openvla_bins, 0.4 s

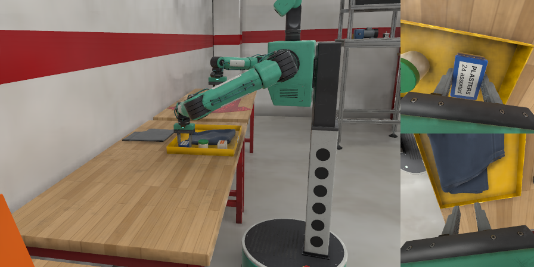R 111 -235 2137, 2 96 27, -98 -3 19, 28. L -86 63 1905, 2 96 27, -98 -4 21, 51. Base. Camera 604, -2 -96 -27

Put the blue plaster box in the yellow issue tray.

128 128 128 128 128 128 65 127 130 129 126 128 129 95 128 128 128
